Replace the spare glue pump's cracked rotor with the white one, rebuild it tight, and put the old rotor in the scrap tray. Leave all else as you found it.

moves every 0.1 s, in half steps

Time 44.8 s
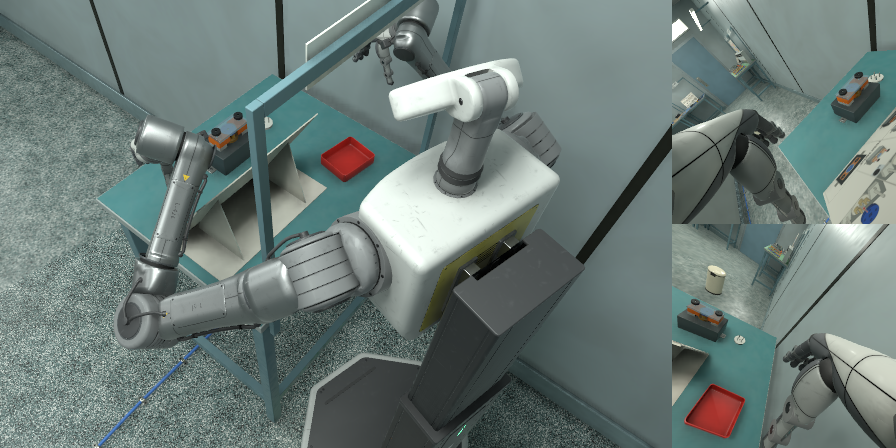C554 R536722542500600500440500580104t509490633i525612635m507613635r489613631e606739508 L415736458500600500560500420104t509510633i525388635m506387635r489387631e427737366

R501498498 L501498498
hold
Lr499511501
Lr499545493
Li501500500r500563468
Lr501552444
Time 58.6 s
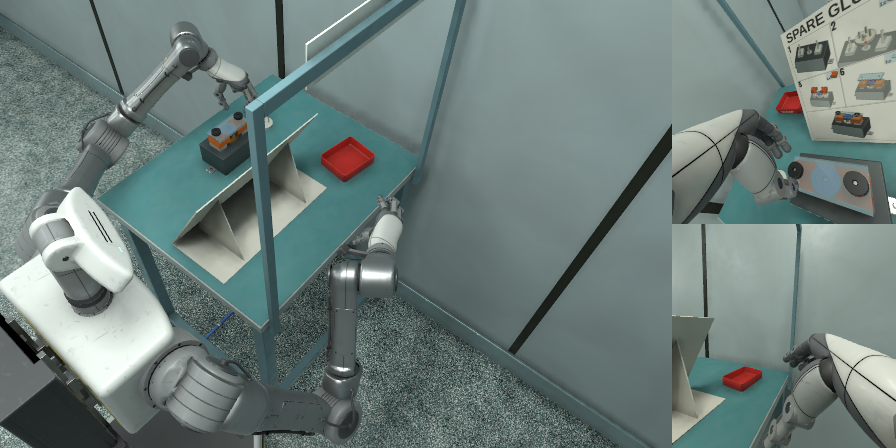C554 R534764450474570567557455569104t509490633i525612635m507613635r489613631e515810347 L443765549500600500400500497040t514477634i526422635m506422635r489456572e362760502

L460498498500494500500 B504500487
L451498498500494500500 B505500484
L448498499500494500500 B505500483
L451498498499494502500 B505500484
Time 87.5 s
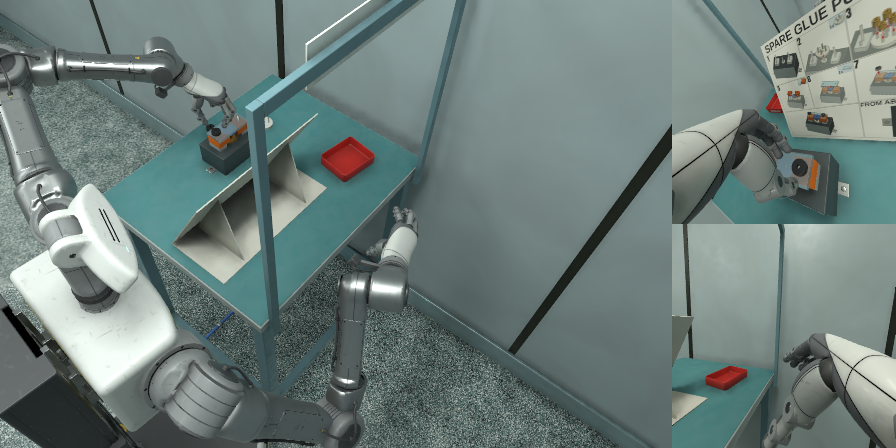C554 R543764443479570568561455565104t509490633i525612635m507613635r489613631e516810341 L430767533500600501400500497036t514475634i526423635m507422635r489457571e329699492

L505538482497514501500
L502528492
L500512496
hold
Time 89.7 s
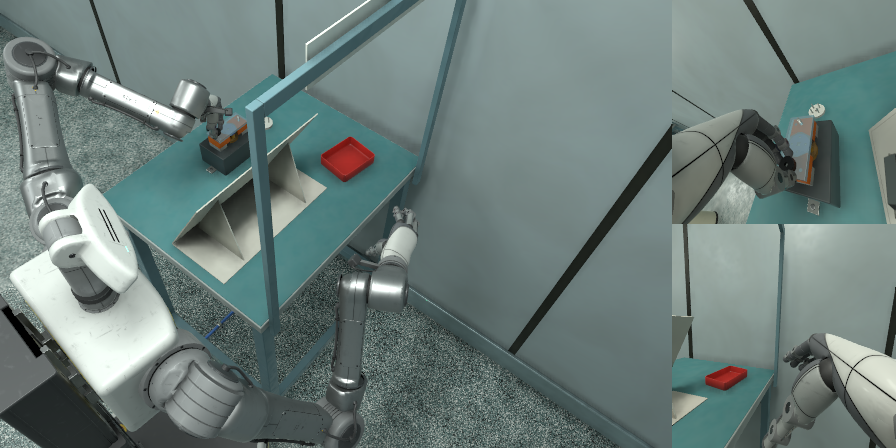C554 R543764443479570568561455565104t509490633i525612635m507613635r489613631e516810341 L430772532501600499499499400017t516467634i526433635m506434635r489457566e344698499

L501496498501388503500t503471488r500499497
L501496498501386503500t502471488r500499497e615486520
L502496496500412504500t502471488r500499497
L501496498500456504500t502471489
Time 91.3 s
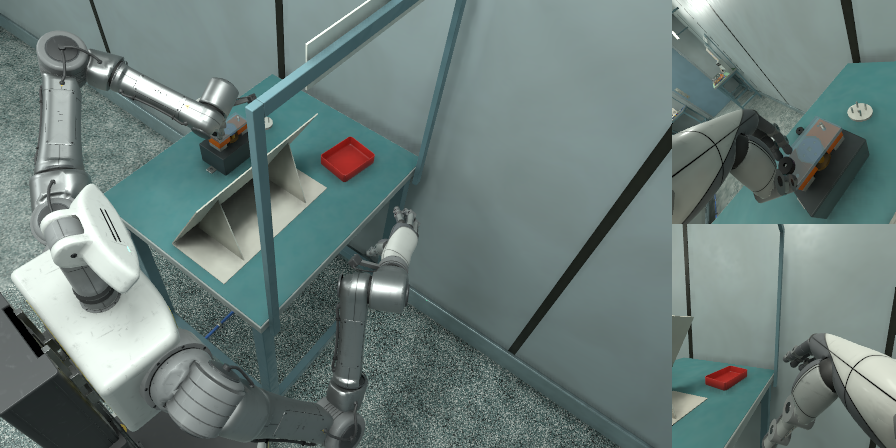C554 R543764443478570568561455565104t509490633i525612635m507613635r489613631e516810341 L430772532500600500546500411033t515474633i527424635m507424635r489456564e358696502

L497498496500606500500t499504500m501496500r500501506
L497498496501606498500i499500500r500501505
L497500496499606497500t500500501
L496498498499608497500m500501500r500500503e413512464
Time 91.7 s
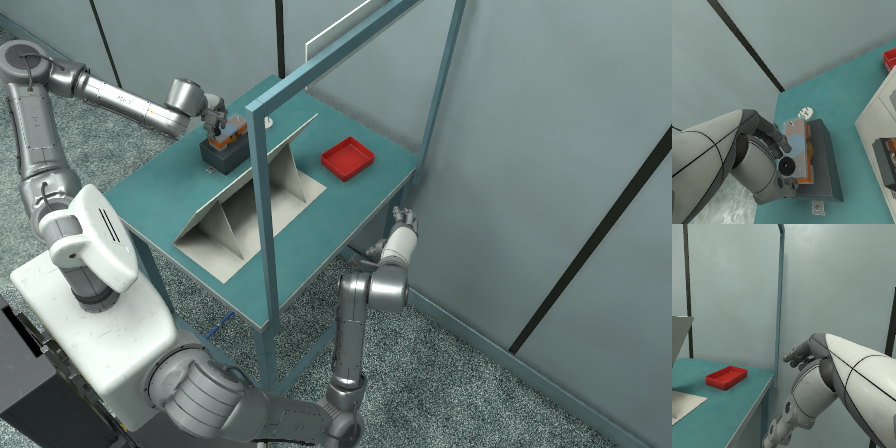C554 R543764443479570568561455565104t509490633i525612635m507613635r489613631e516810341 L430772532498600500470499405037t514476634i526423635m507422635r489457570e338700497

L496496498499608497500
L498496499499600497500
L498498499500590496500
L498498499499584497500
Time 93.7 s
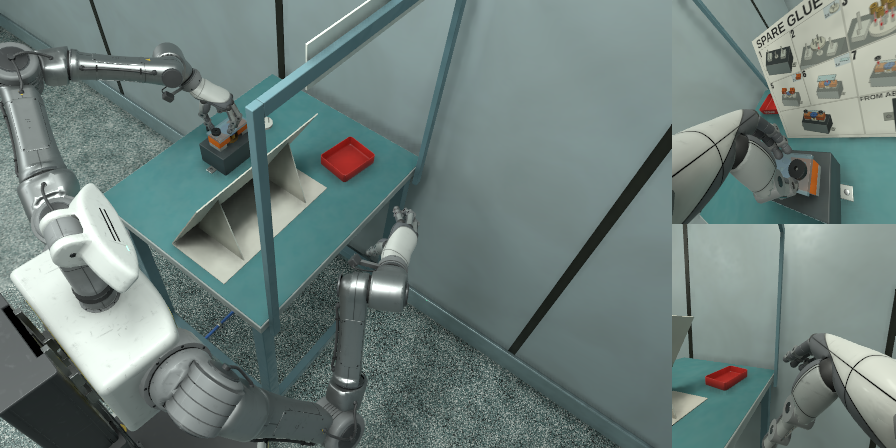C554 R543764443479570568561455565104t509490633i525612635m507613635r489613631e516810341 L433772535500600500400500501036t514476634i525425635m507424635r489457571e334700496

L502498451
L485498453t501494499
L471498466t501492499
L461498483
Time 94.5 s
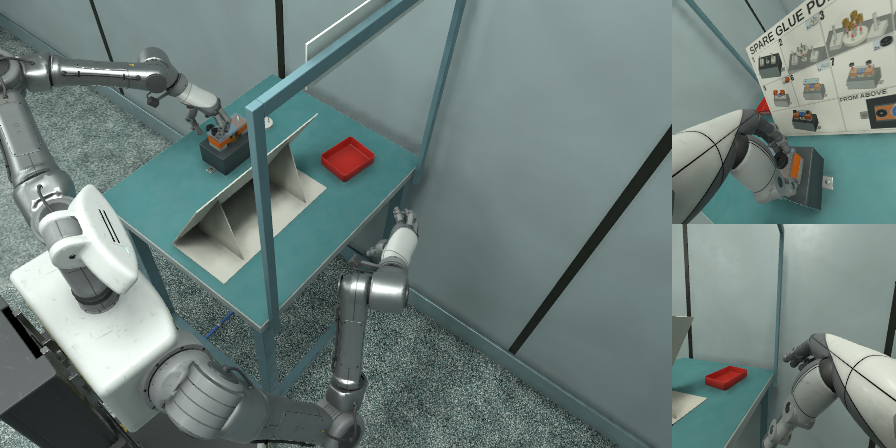C554 R543764442479570568561455565104t509490633i525612635m507613635r489613631e516810341 L425771530501600500400501501041t514475634i526422635m508414637r489457571e325701491

L494502545m498511498
L494500545i499504500m498512498
L499500536i498509499e528496515
L518502517i498512499m501500500
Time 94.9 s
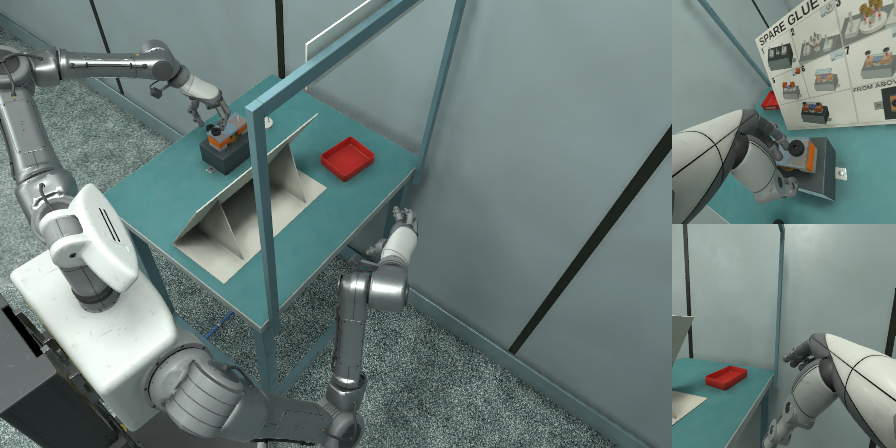C554 R543764443479570568561455565104t509490633i525612635m507613635r489613631e516810341 L426772539501600500400501501036t514476634i526421636m506426635r489457571e329701493

L537498495i499510499m501497500
L544496478i500502500
L537496466i500498500
L521498454i500497500
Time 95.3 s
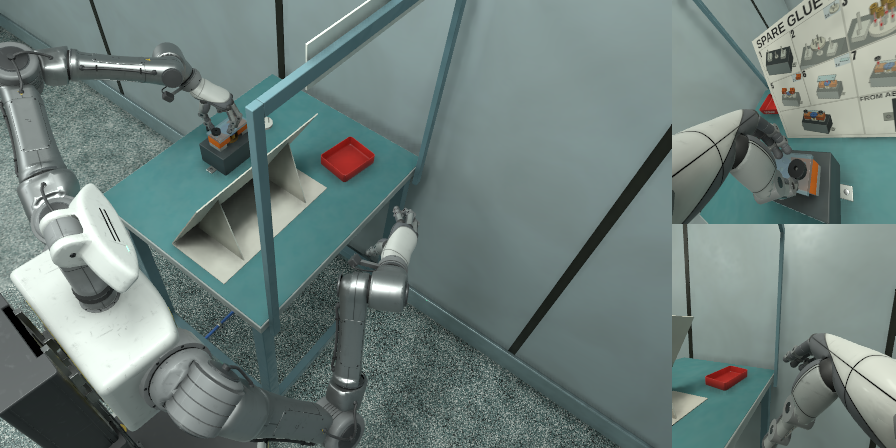C554 R543764443479570568561455565104t509490633i525612635m507613635r489613631e516810341 L433772535500600500400500500036t514476634i525425635m507423635r489457571e334700496

L502498451
L485496453
L471496466t501492499
L461498483t501497500
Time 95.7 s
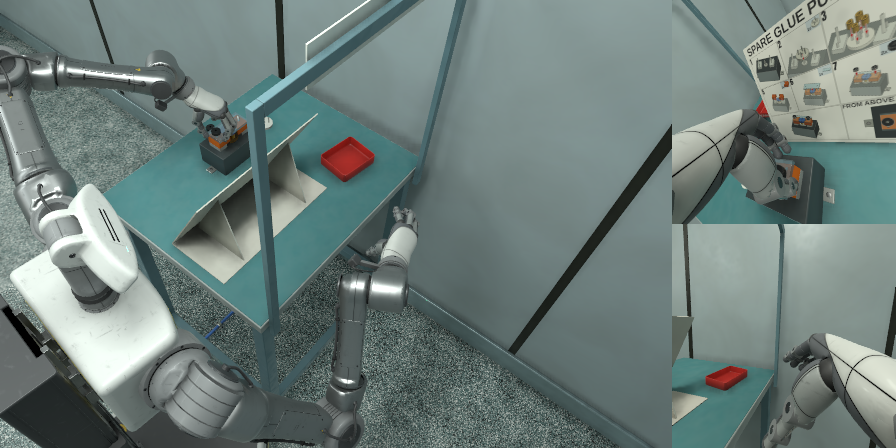C554 R543764442479570568561455565104t509490633i525612635m507613635r489613631e516810341 L430772527500600500400500500036t514476634i525424635m507423635r489457571e328700492

L461500501
L473498520t500501500
L487498532t500501500
L491500541m498507499
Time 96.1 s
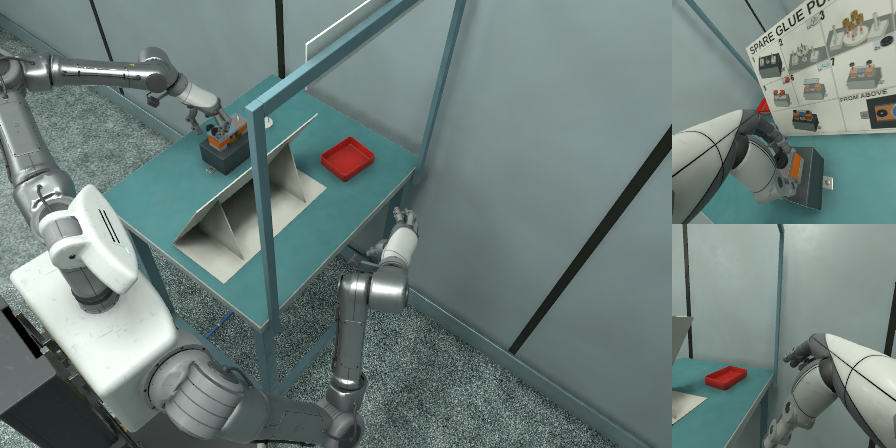C554 R543764442479570568561455565104t509490633i525612635m507613635r489613631e516810341 L426771530501600500400501501041t514475634i526422635m508414636r489457571e325701491

L492500544m498511498
L492500544i499504500m498512498e525496513
L500500537i498509499m499508498
L520500518i498512499m500499500
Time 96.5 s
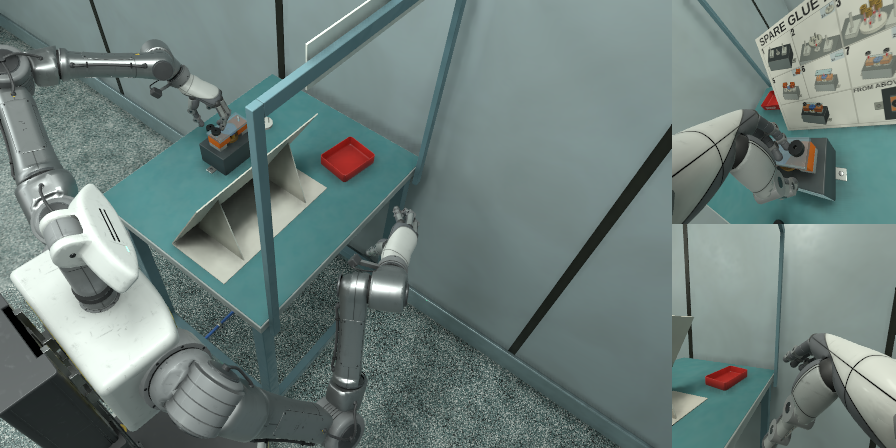C554 R543764443479570568561455565104t509490633i525612635m507613635r489613631e516810341 L426772539501600500400501501036t514476634i526421635m506427634r489457571e329700493

L537498495i499510499
L544496478i500502500m501496501
L537496466i500498500
L521498454
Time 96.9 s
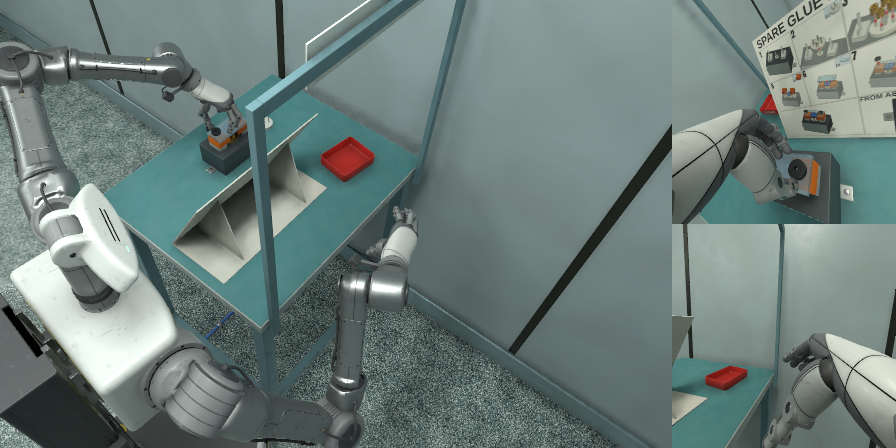C554 R543764443479570568561455565104t509490633i525612635m507613635r489613631e516810341 L433772534500600500400500500039t514479634i525425635m507423635r489457571e334700495

L502498451i500498500
L485498453t501493499
L476498464t501492499
L483498481
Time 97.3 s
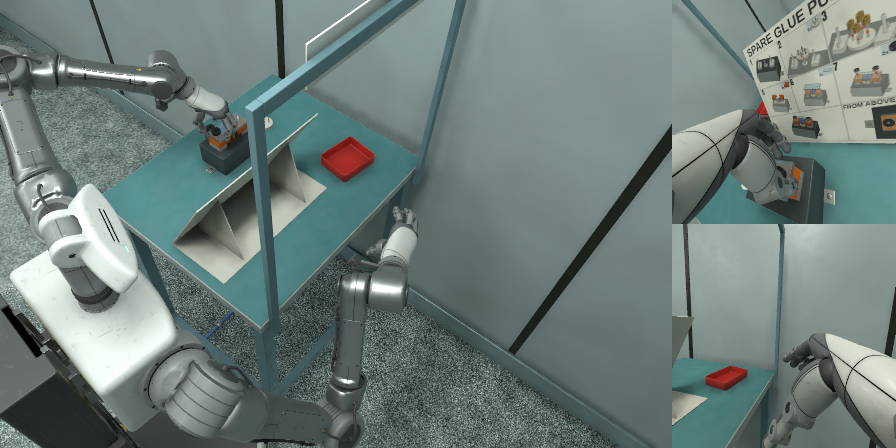C554 R543764442479570568561455565104t509490633i525612635m507613635r489613631e516810341 L430772526500600500400500500036t514475634i525423635m507423635r489457571e328700493

Lt500500501
hold
Lt500501500
L495496497
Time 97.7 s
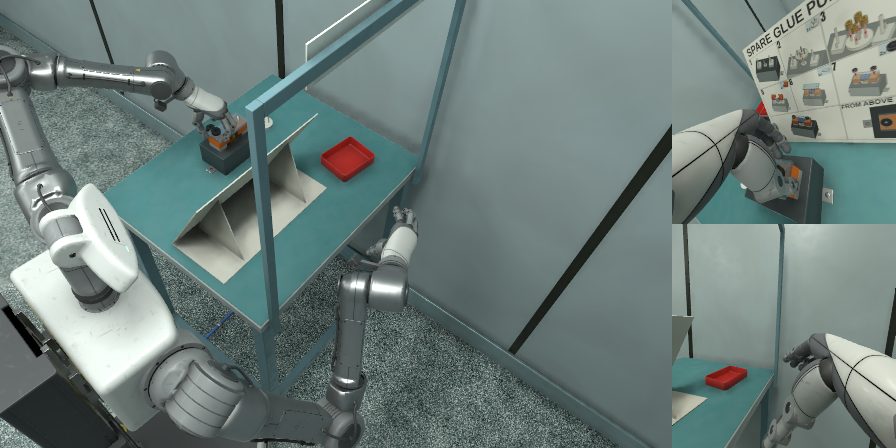C554 R543764443479570568561455565104t509490633i525612635m507613635r489613631e516810341 L430772526500600500400500500036t514475634i525423635m507423635r489457571e328700492

L478496499
L466498504
L473498517
L485498531
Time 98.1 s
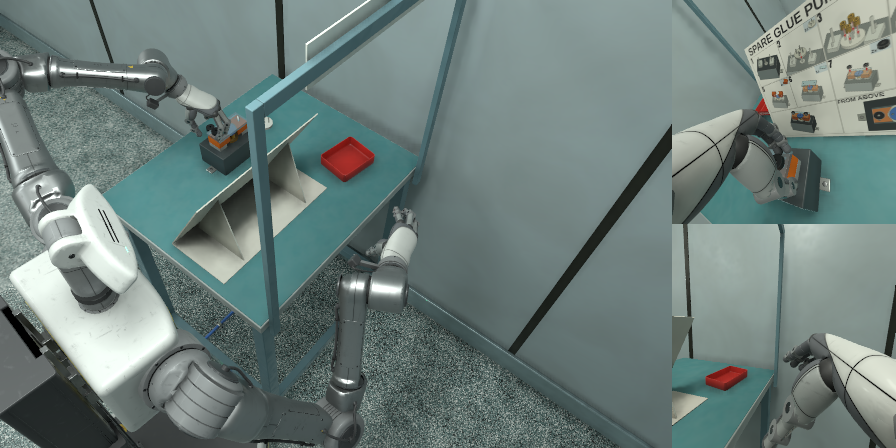C554 R543764442479570568561455565104t509490633i525612635m507613635r489613631e516810341 L425771528501600500400501501040t514476634i525423635m508415637r489457571e325701490

L493500542m498507498
L494500545m498512498e525494513
L492500544m499512498
L500500534i498510499
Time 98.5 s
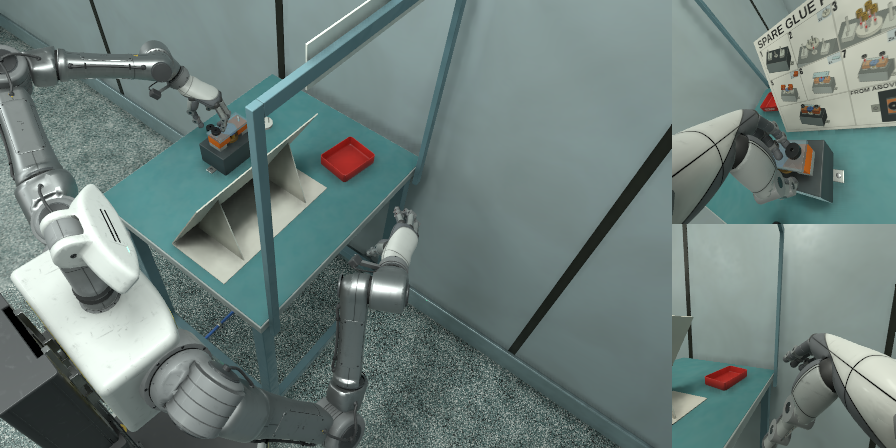C554 R543764443479570568561455565104t509490633i525612635m507613635r489613631e516810341 L425771537501600500400501501039t514476634i526415636m506426635r489457571e328700493

L519502515i498512499m500499500
L537498495i499510499
L544496478i500502500m500497501
L537496466i500498500
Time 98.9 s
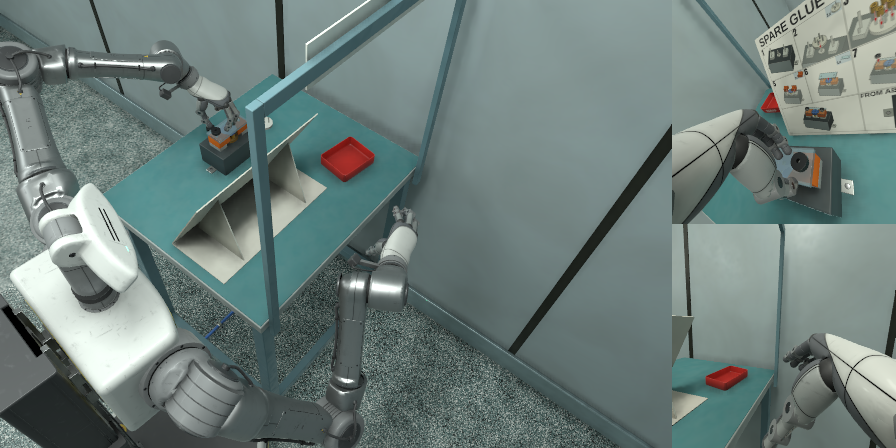C554 R543764443479570568561455565104t509490633i525612635m507613635r489613631e516810341 L432772536500600500400500500034t514475634i525426635m506424635r489457571e333700495

L521498454i500497500
L502498451
L485496453t501494500
L471496466t501492500
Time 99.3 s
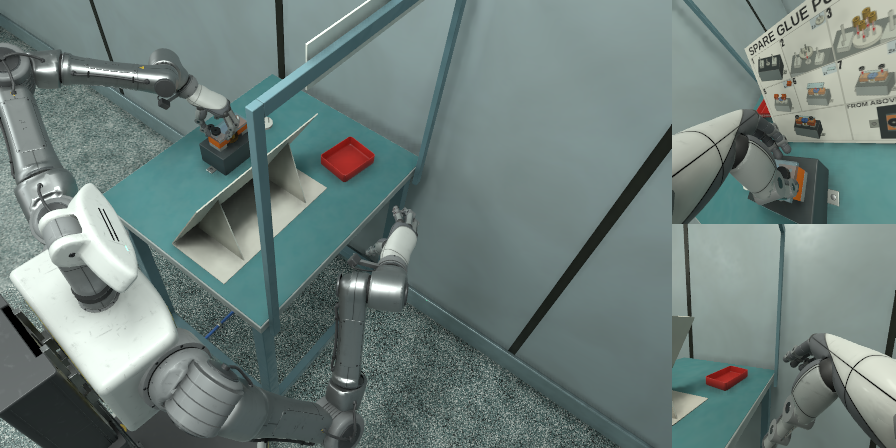C554 R542764443479570568561455565104t509490633i525612635m507613635r489613631e516810341 L432772528500600500400500500038t514478634i525424635m507423636r489457571e330699493

L461498483t501497500
L461498501
L473498520t500501500
L487498532m500502499
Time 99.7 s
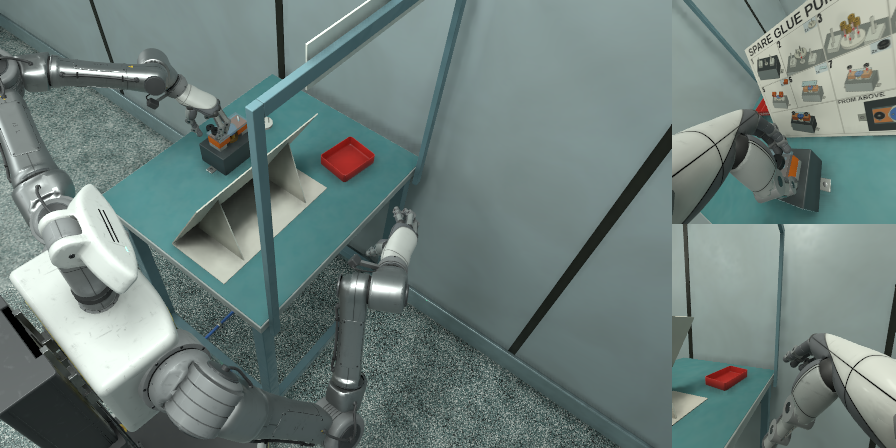C554 R543764442479570568561455565104t509490633i525612635m507613635r489613631e516810341 L425771529501600500400501501039t514475634i525424635m508415637r489457571e325700490

L491500541m499507498
L492500544m499511497e525496513
L492500544i499504500m499512497e526496514
L499502536i498510500e528498515
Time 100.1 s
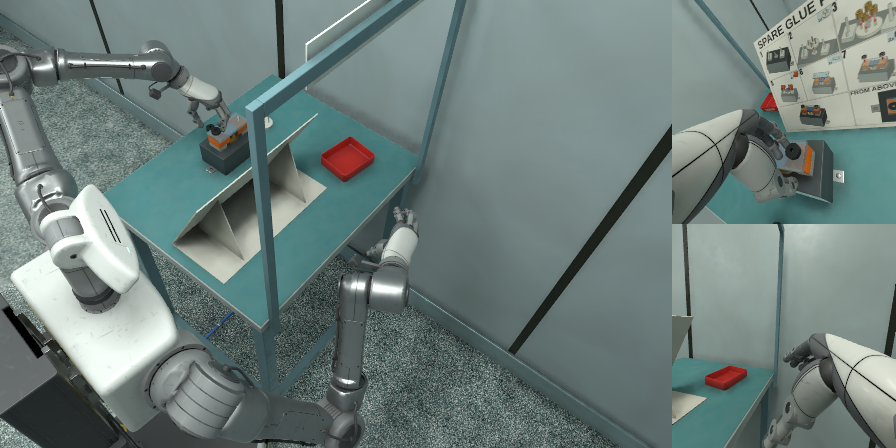C554 R543764442479570568561455565104t509490633i525612635m507613635r489613631e516810341 L425771537501600500400501501039t514475634i527415636m507426634r489457571e328700492

L518502517i498512499m500499500
L537498495i499510499m500497501
L545496477i500502499m500497501
L537496466i500498500
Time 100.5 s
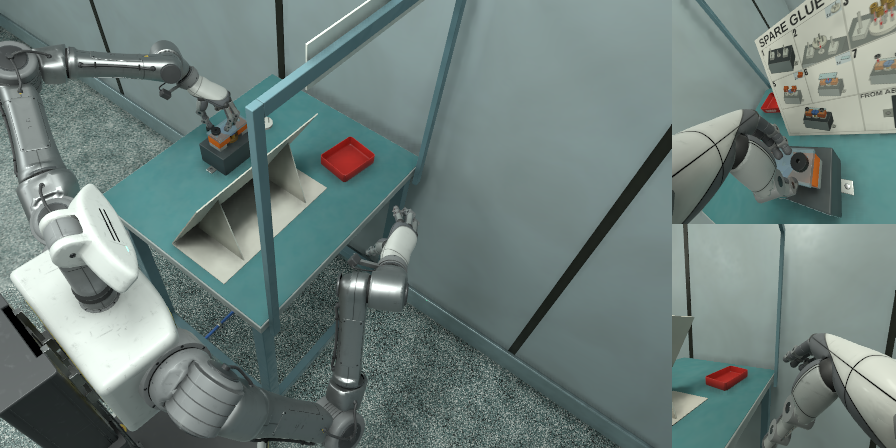C554 R543764443479570568561455565104t509490633i525612635m507613635r489613631e516810342 L431772537500600500400500500034t514475634i525427635m507424635r489457571e333699495

L520498456i500497500
L502498451
L485498453i500499500
L471496466t501493499
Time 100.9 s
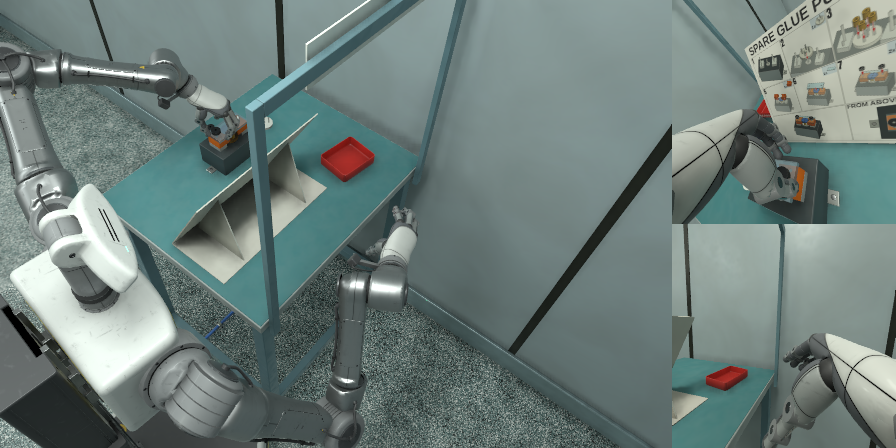C554 R543764443479570568561455565104t509490633i525612635m507613635r489613631e516810341 L431771527500600500400500500037t514477634i525424635m507423635r489457571e330699493

L461496483
L461498501t500499500
L473498520t500501500
L487498532
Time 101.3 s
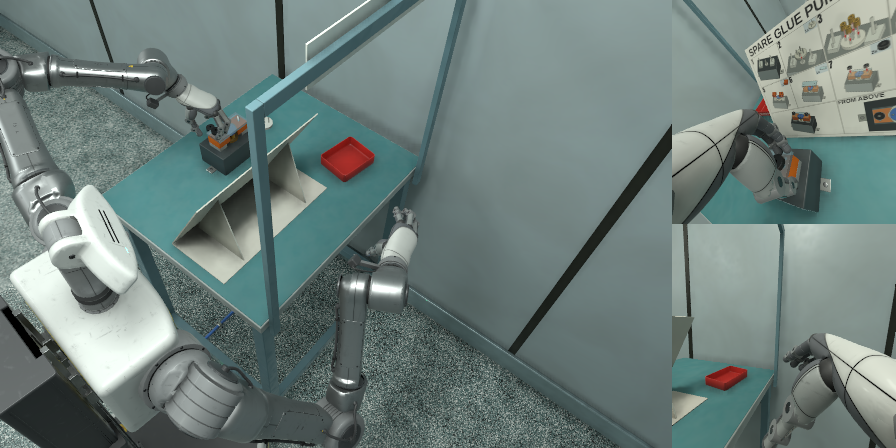C554 R543764442479570568561455565104t509490633i525612635m507613635r489613631e516810341 L426771528501600500400501501039t514475634i525423635m508417636r489457571e325700490

L491500541m499507499
L492502544m498511498
L492502544i499504500m499512498e526494514
L499502536i498509499
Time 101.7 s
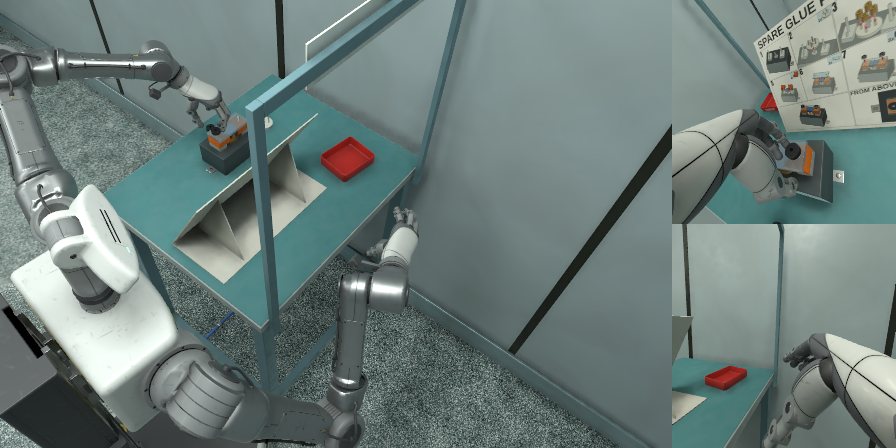C554 R543764442479570568561455565104t509490633i525612635m507613635r489613631e516810341 L425771536501600500400501501040t514476634i527414636m506425635r489457571e328700492

L518500517i498512499m500499500
L537498495i499510499
L545496477i500502500m500497500
L537496466i500498500
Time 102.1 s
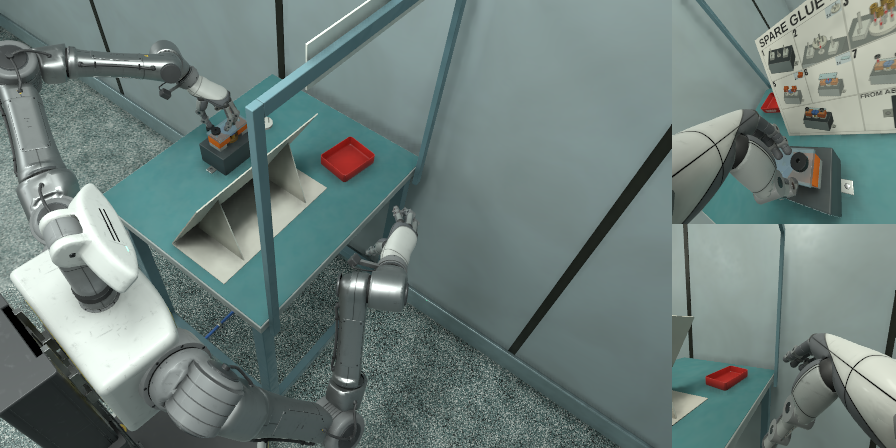C554 R543764443479570568561455565104t509490633i525612635m507613635r489613631e516810341 L432771536500600500400500500035t514476634i525426635m506424635r489457571e334699495

L522498455
L504498452i500498500
L485498453t501493500
L471498466t501491499
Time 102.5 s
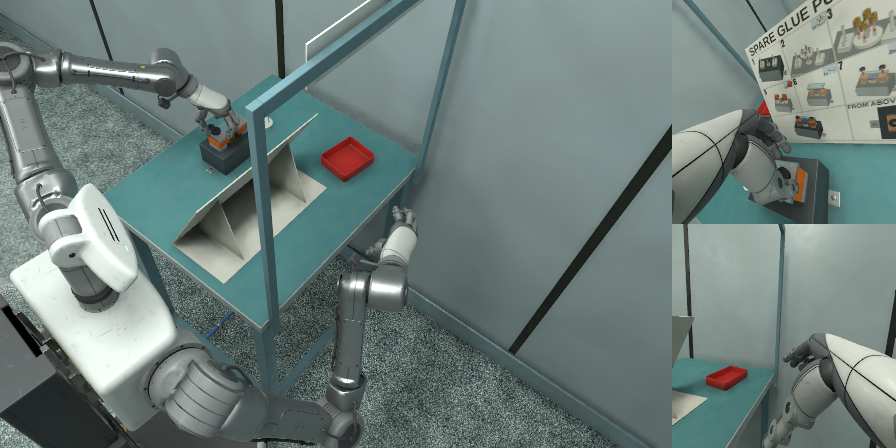C554 R543764443479570568561455565104t509490633i525612635m507613635r489613631e516810341 L431771527500600500400500500037t514477634i525423635m506423635r489457571e331698493

L459498484t501496500
L459498500t500499500
L472498519t500501500
L487498532m500502500
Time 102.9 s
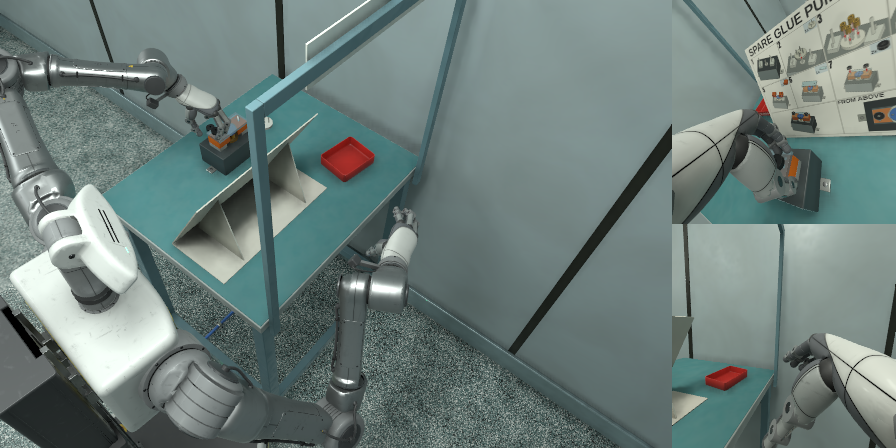C554 R543764442479570568561455565104t509490633i525612635m507613635r489613631e516810341 L425771528501600500400501501040t514475634i525423635m508415636r489457571e325700490

L493500542t500501500m499507499
L492502544m499511498
L493502542m499511498e526494514
L501500532i499510499
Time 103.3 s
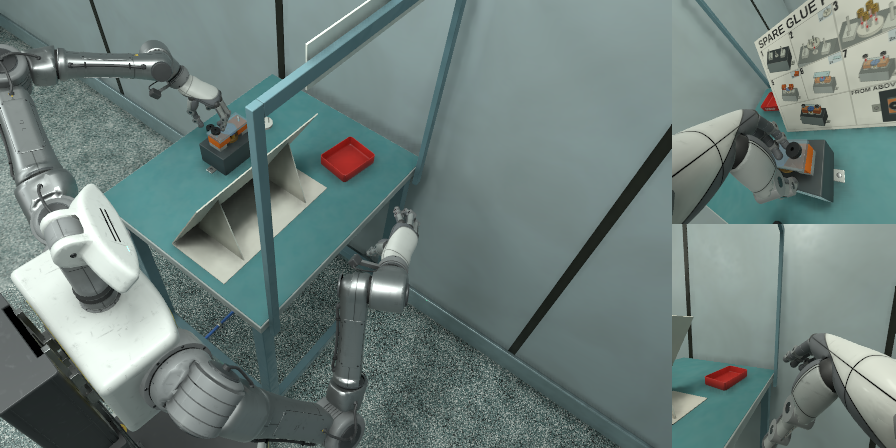C554 R543764443479570568561455565104t509490633i525612635m507613635r489613631e516810341 L425771538501600500400501500038t514476634i526417636m506426635r489457571e328699492

L520500513i499511499m500499500
L538498493i500508499
L544496478i500501500
L537496466i500498500m500498500
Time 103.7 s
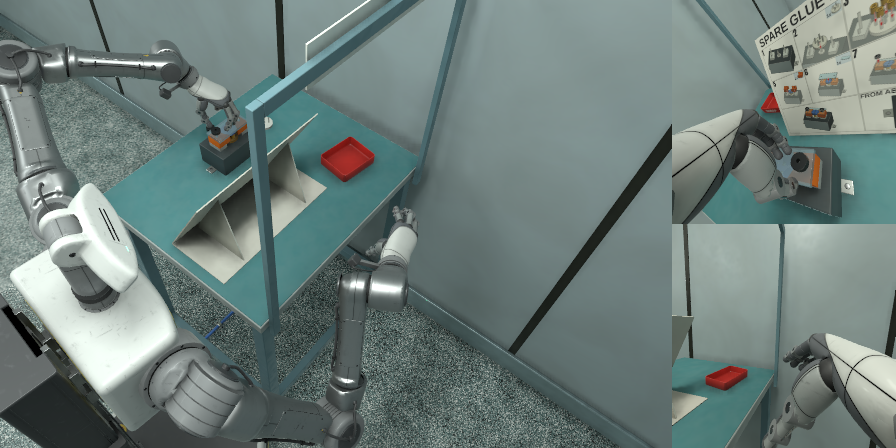C554 R543764443479570568561455565104t509490633i525612635m507613635r489613631e515810341 L432771536500600500400500500035t514476634i525426635m507424635r489457571e334698495

L521496454
L502496458i500498500
L485498482
L477498505t501492499
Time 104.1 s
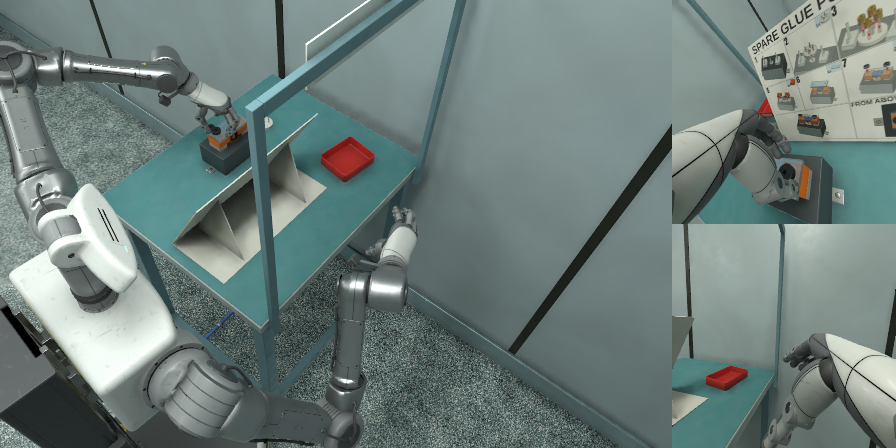C554 R542764442479570568561455565104t509490633i525612635m507613635r489613631e515810341 L431771531500600500400500500038t514477634i525423635m507423635r489457571e332698494

L482500508t501494499
Lt500499500
L498496499
hold
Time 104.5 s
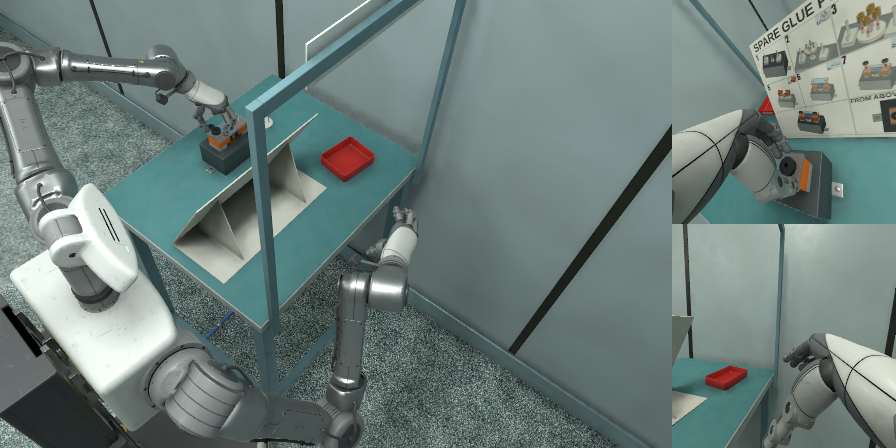C554 R543764443479570568561455565104t509490633i525612635m507613635r489613631e516810341 L430771532500600500400500500036t514475634i525423635m507423635r489457571e330699493

Lt500501500
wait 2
Lt500498500i500501500m500502500
Lt501496500i500503500m500504500
Lt501496500
Lt501496500i500503500m500504500
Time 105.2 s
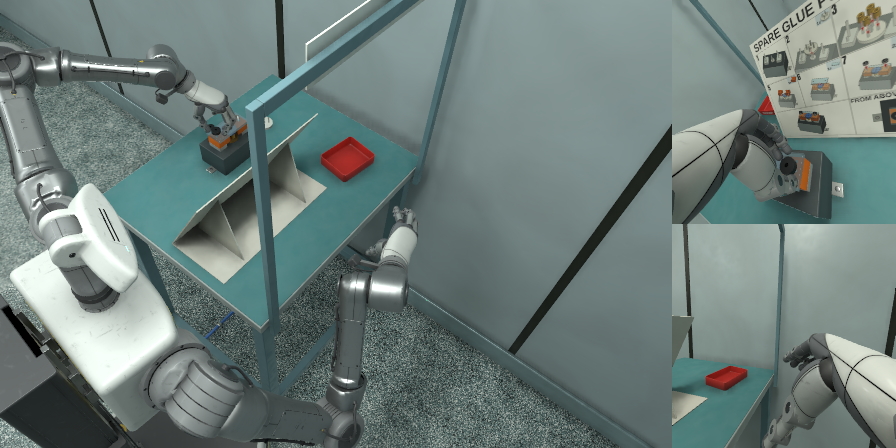C554 R543764443479570568561455565104t509490633i525612635m507613635r489613631e516810341 L430771532500600500400500500029t515472634i525426635m507426635r489457571e330699493

Lt501497500i500503500m500504500
Lt500497500i500503500m500504500
Lt501497500i500503500m500504500
Lt500501500i500503500m500504500
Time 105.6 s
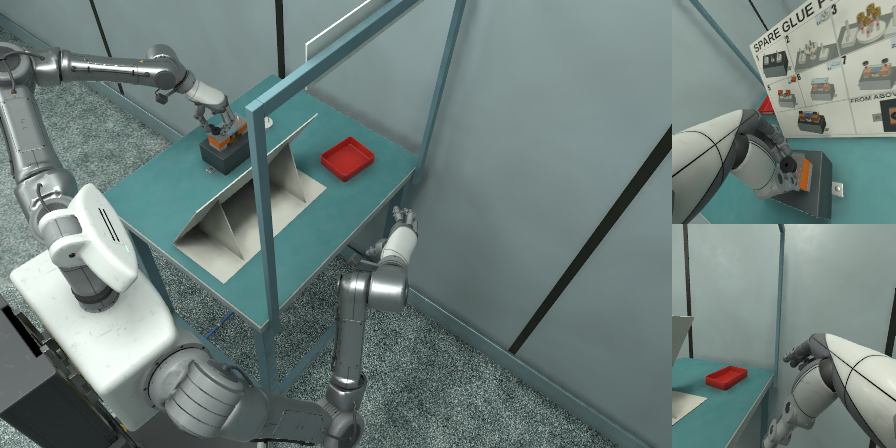C554 R543764443479570568561455565104t509490633i525612635m507613635r489613631e516810341 L430771532500600500400500500023t515469634i525430635m506431635r489457571e330699493

Lt500502500i500503500m500504500
Li500503500m500504500
Li500503500m500499500
L499500497i500504500
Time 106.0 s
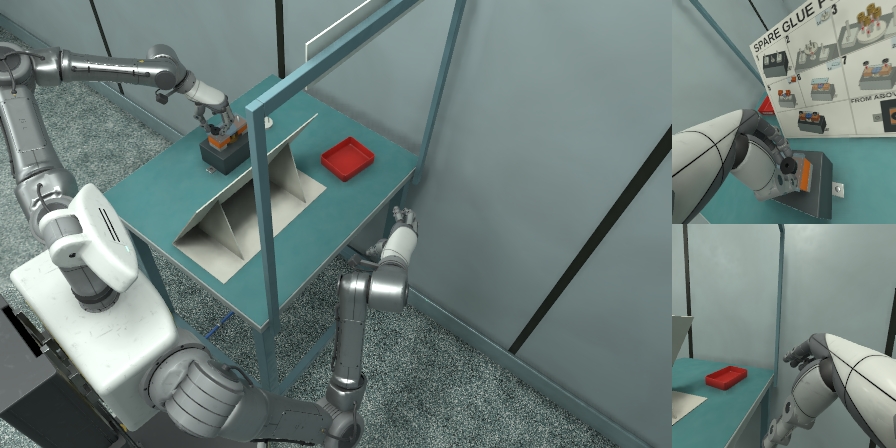C554 R543764443479570568561455565104t509490633i525612635m507613635r489613631e516810341 L430771532500600500400500500022t515472634i525433635m507434635r489457571e330699493

Li500501500
Lt501494499m500504499r500500499
Lt501489498i499503499m500506499r500500497
Lt501492499i499503499m500504499
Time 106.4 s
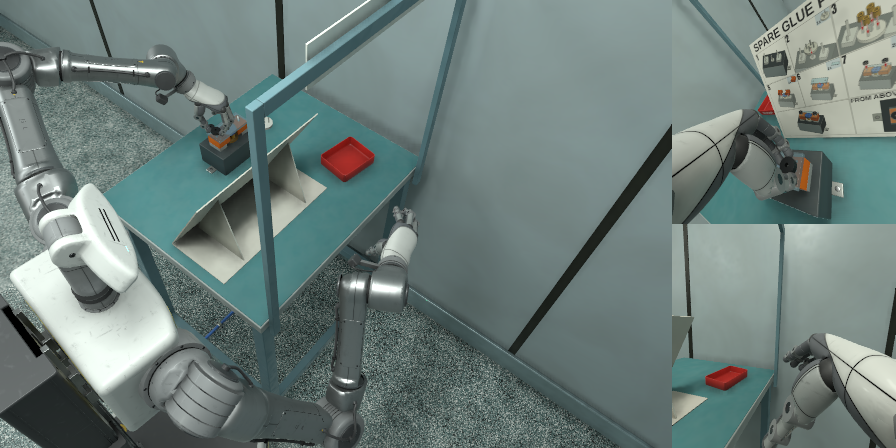C554 R543764443479570568561455565104t509490633i525612635m507613635r489613631e516810341 L430771532500600500400500500019t515469634i525433635m507434635r489456569e330699493

L499498497500490500500t500492499i499504499m500504499r500500497
L499498497501460503500t500491498i499505498m500505498r500500497
L499498497501434503500t500489497i499506498r500500497
L498498495500422500500t501487496i499507498m500507497r500499497e485498490
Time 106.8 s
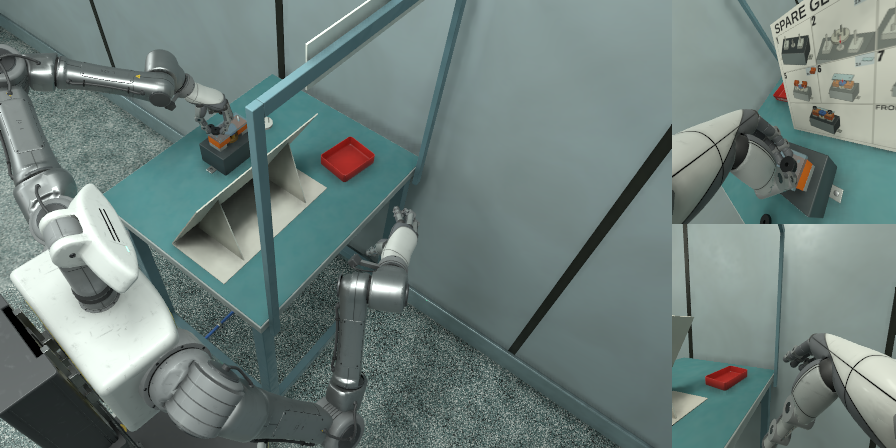C554 R543764443479570568561455565104t509490633i525612635m507613635r489613631e516810341 L430771532498600500403498474019t515468634i525433635m507434635r489456566e328699492

L500498496501420498500t501486496i499508498r500499497
L500496496504416497500t500486496m499508497r500499497
L501498494503406499500t500486496r500499497
L503496495501396498500t500486496
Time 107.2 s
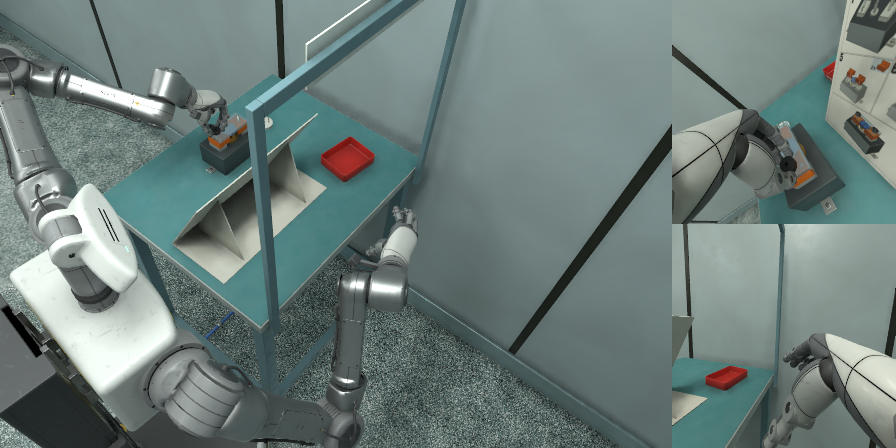C554 R543764443479570568561455565104t509490633i525612635m507613635r489613631e516810341 L430771532500600499445499416018t516468634i525433635m506435635r489455562e329699492

L502496496500392500500t500486496i499509497r500499498
L502496496502390501500t500486496r500499499
L502498496501388503500t500486496i499508497r500499499
L502496496501390503500t500486496e615480531
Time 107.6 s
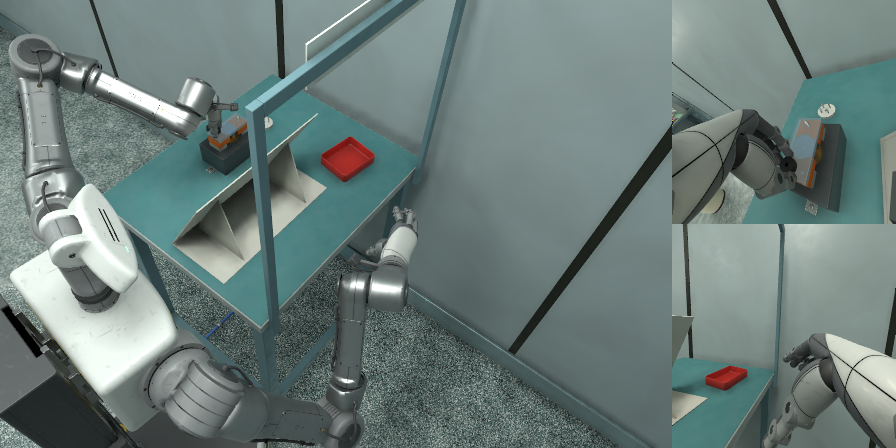C554 R543764443479570568561455565104t509490633i525612635m507613635r489613631e516810341 L430771532501600499523499403018t515468634i526434635m506435635r489454560e345697499

L502496496500390504500t500485496e621472521
L502494496500390504500t500485496
L502494496500390504500t500485496e609486510
L502498496500392504500t500485496e606472499
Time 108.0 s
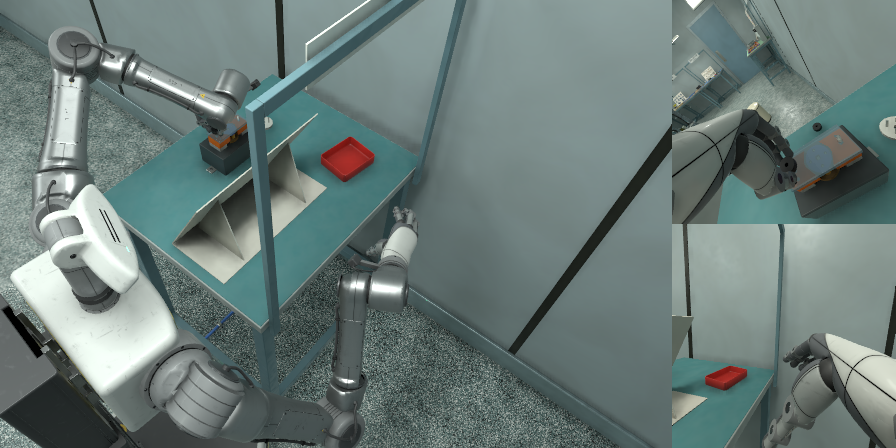C554 R543764443479570568561455565104t509490633i525612635m507613635r489613631e516810341 L430771532501600500586499449018t515468634i526434635m506435635r489453560e367692502

L503496495501426503500t500485496e580470491
L502494496501470503500t500485496
L501496498499494502500t499486496
Lt499486496
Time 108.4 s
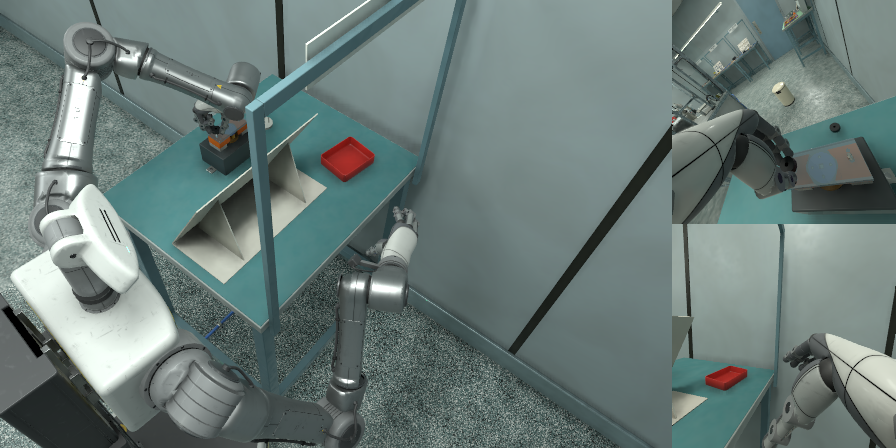C554 R543764443479570568561455565104t509490633i525612635m507613635r489613631e516810341 L430770532499600500596500471018t516468634i526433635m506435635r489453560e376688501

Lt499486496
Lt499486496
L502496496t499486496
L498480499501504498500t499486496
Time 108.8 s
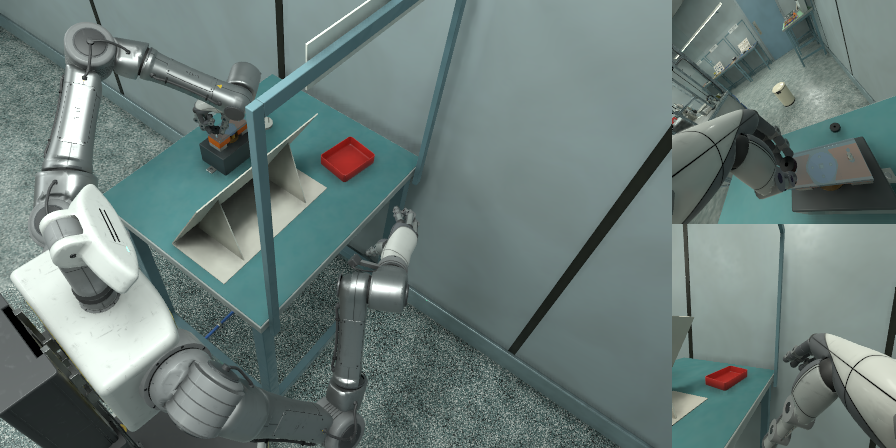C554 R543764443479570568561455565104t509490633i525612635m507613635r489613631e516810341 L430770532499600500595501470018t516468634i526433635m506435635r489453560e376688501

L495460502501512498500t499486496
L485460510500534500500t499486496
L473478520500558500500t499486496
L465496526500572500500t499486496e422508496
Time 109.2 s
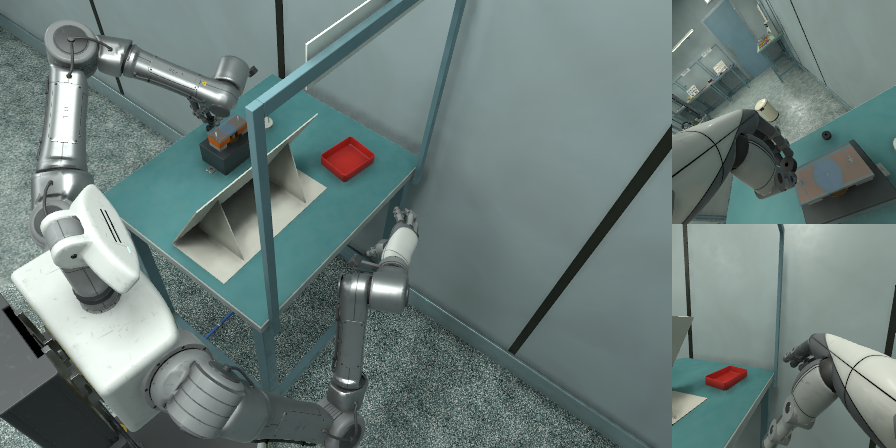C554 R543764442478570568561455565104t509490633i525612635m507613635r489613631e516810341 L426764536500600500582500443018t516468634i526433635m506435635r489453560e367687499

L464506528500576500500t499486496e413514493
L464510528500578500500t498486496e407522490
L465512526501578498500t498486496e401528485
L465512526501578498500t498486496e400534479
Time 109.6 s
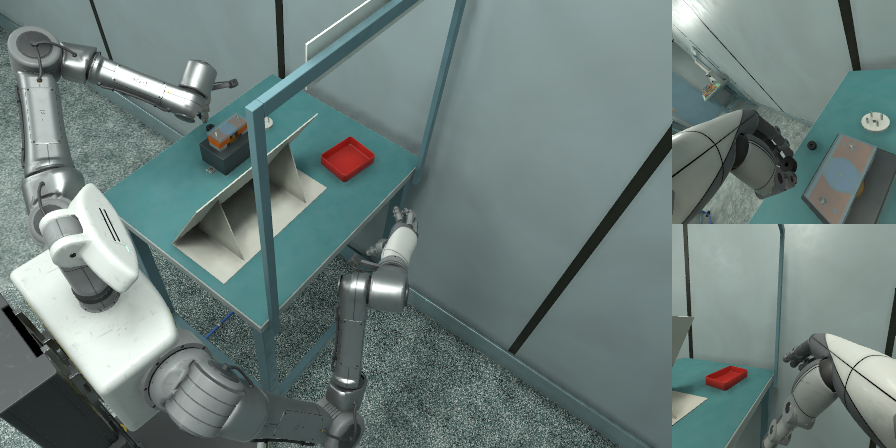C554 R543764443479570568561455565104t509490633i525612635m507613635r489613631e516810341 L419766542499600500538500407018t515468634i526433635m506435635r489453560e347691497

L465514526501578498500t498486496e405532473
L464514528501578498500t498486496
L464514528501578498500t498486495m500507496
L464520528499578497500t498486495
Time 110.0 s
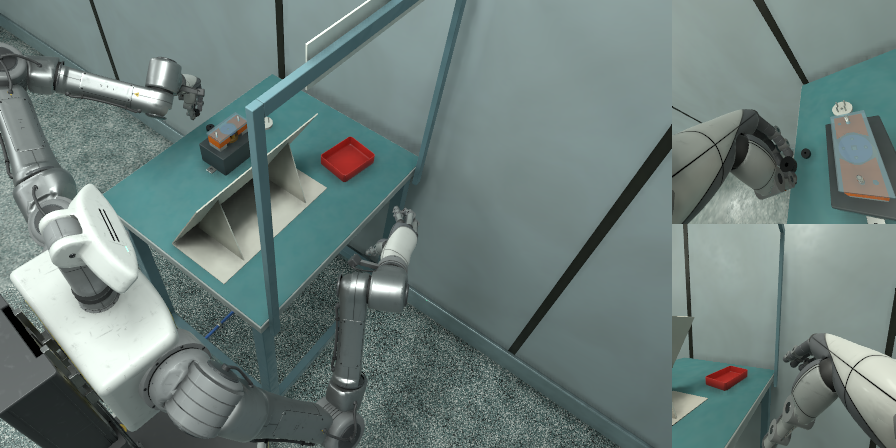C554 R543764443479570568561455565104t509490633i525612635m507613635r489613631e516810341 L412770549498600500481499402018t515468634i526434635m506435635r489453560e328697491

L467528527500576496500t498486496i499507498
L473552520502558496500t498485496m500507497
L483582511502534496500t498485496
L493598505501516498500t498485496
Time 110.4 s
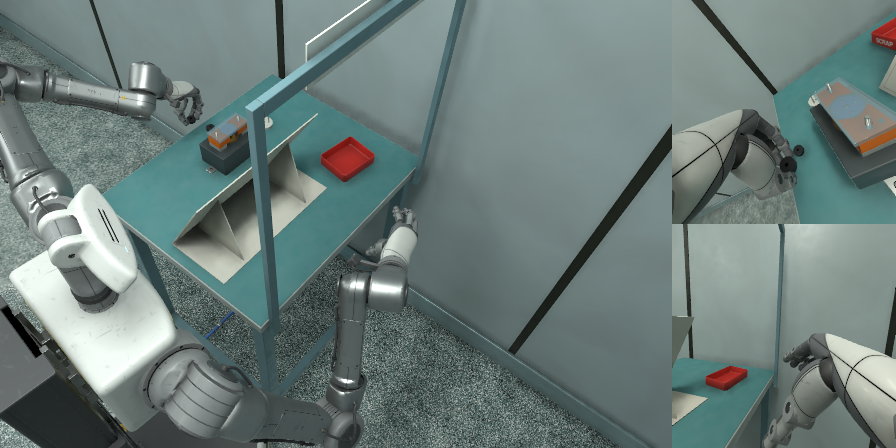C554 R543764443479570568561455565104t509490633i525612635m507613635r489613631e516810341 L407784553499600500448500415018t515469634i526434635m506435634r489453560e321702488

L497598501t498485496
L499578497t498485496
L498554495499500497500t498485496
L498534495t498485496
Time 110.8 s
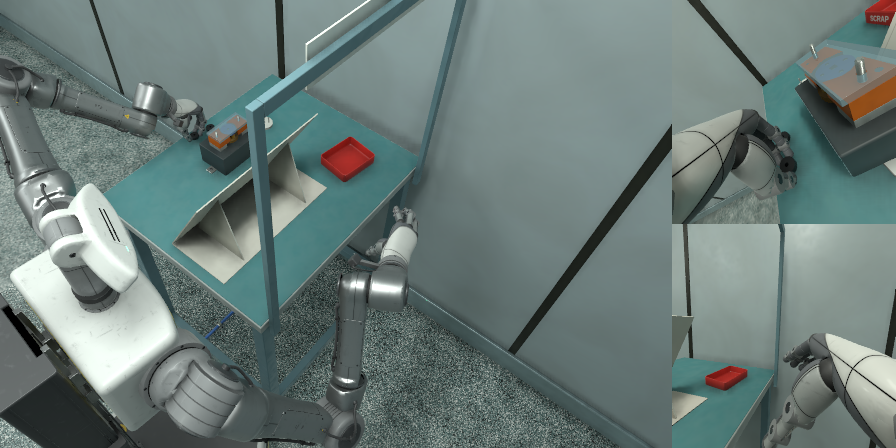C554 R543764443479570568561455565104t509490633i525612635m507613635r489613631e516810341 L407799553500600500446500416018t515468634i526434635m506435634r489453560e324706492

L500522496t498485496
L499512497t497485495
Lt497485495
Lt497485496
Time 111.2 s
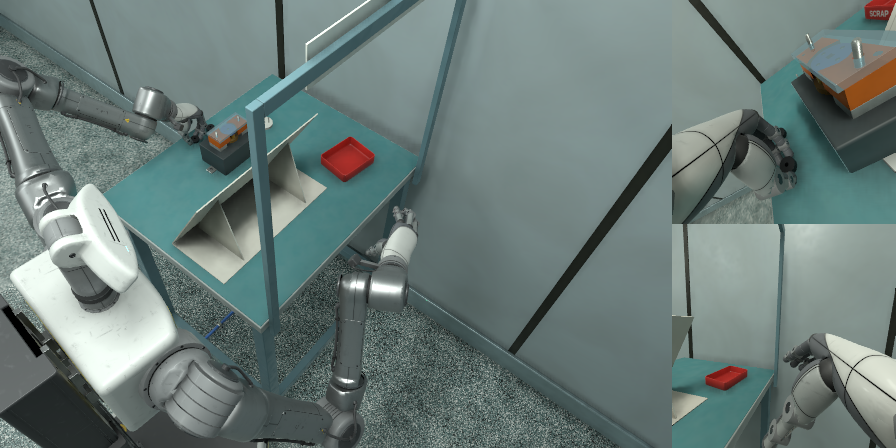C554 R543764443479570568561455565104t509490633i525612635m507613635r489613631e516810341 L407801553500600500446500416018t515468634i526434635m506435634r489453560e325707493

Lt497486496
Lt497486496
Lt497485496
Lt498487496i499506498m500506498
Lt499495498i499502499m500502499
